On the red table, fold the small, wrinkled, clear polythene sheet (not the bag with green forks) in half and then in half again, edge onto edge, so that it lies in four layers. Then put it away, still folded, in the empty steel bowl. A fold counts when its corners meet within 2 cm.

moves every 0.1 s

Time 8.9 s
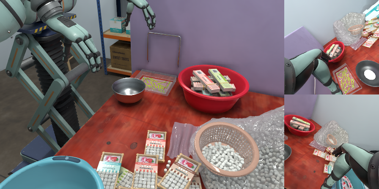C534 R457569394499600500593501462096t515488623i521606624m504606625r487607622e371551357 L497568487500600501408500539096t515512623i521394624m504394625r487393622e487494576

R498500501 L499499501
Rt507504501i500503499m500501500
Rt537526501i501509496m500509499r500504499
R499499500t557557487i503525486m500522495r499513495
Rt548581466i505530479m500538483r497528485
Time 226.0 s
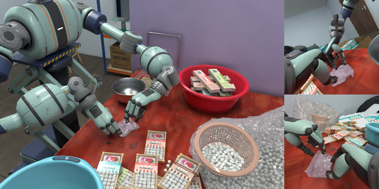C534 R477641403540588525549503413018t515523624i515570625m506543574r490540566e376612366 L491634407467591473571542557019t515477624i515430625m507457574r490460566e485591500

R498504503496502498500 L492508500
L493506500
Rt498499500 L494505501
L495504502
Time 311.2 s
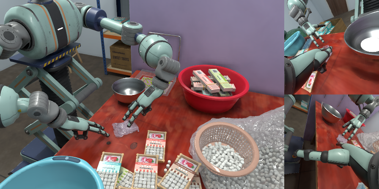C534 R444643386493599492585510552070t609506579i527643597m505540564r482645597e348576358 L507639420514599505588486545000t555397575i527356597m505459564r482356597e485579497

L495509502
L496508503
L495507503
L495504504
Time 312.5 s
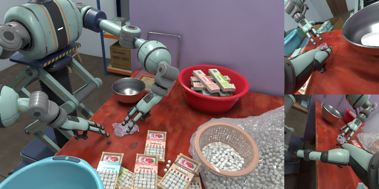C534 R444643386493599492585510552070t609506579i527643597m505540564r482645597e348576358 L506645419513599504588487545000t555397575i527355596m505459564r482356597e484582496

L496502504
L496502504
Lr500500501
hold
hold
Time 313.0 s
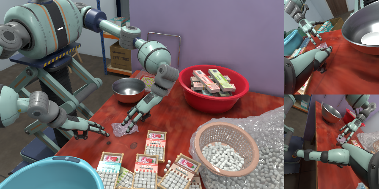C534 R444643386493599492585510552070t609506579i527643597m505540564r482645597e348576358 L505646419512599504588488545000t555397575i527355595m505459564r482354596e484583496

hold
hold
R501503507501505498500 L498502503499500497500
R503507513501510496500 L498503503496500496500
R504508514501511495500 L497503504497500496500
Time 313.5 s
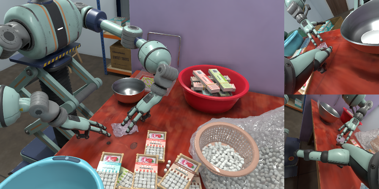C534 R445645389496600494589507544070t609506579i527643597m505540564r482645597e348577358 L506646419514599500588488546000t555397575i527354593m505459564r482354597e486583499

R504506511501509496500
R503505507501505498500
R502504503 L498502502
R501502501
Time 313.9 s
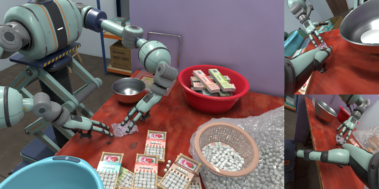C534 R447647392498600495592504538070t609506579i527643597m505540564r482645597e349579358 L505646419514599499588488546000t555397575i527353593m505459564r482354597e486584500

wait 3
R499500500
hold
R499501500
hold
hold
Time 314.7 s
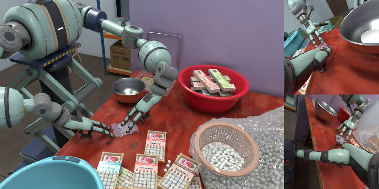C534 R447647392498600495592504539070t609506579i527643597m505540564r482645597e349579358 L505646419514599499588488546000t555397575i527353593m505459564r482354597e486584500

hold
R501500501
R503500503
R505500503500500499500
R505500503
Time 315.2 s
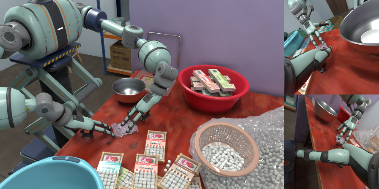C534 R448648393498600495592504539070t609506579i527643597m505540564r482645597e350581358 L505646419514599499588488546000t555397575i527353593m505459564r482354597e486584500

R504499503
R504499503
R504499503
R504499503
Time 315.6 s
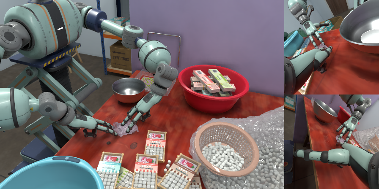C534 R451647394498600495592503539070t609506579i527643597m505540564r482645597e352584358 L505646419514599499588488546000t555397575i527353593m505459564r482354597e486584500

R504498502
R503497502
R502496502
R502495502
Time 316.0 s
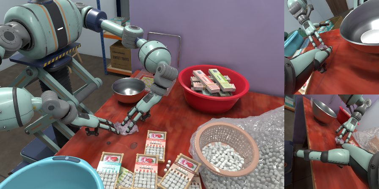C534 R452647395498600495592503539070t609506579i527643597m505540564r482645597e354585358 L505646419514599499588488546000t555397575i527353593m505459564r482354597e486584500

hold
hold
hold
R500498501
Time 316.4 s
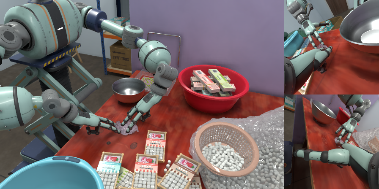C534 R453646395499600495592503539070t609506579i527643597m505540564r482645597e354586358 L505646419514599499588488546000t555397575i527353593m505459564r482354597e486584500

R502497501
R503496501
R503497501
R503497501
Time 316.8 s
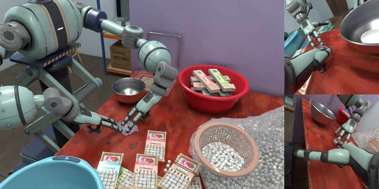C534 R455644396498600495592503539070t609506579i527643597m505540564r482645597e356587358 L505646419514599499588488546000t555397575i527353593m505459564r482354597e486584500

R503497500
R503497500
R503497501
R503497501
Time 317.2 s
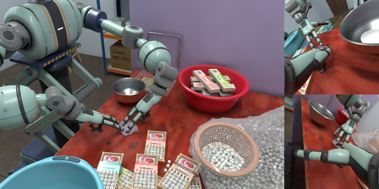C534 R456643396499600495592503539070t609506579i527643597m505540564r482645597e357588358 L505646419514599499588488546000t555397575i527353593m505459564r482354597e486584500

R502498501
R501499501
hold
hold
hold
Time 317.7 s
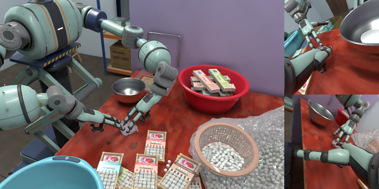C534 R457643396498600495592503539070t609506579i527643597m505540564r482645597e358589358 L505646419514599499588488546000t555397575i527353593m505459564r482354597e486584500

R496500498
R493500497
R491500496
R491500496
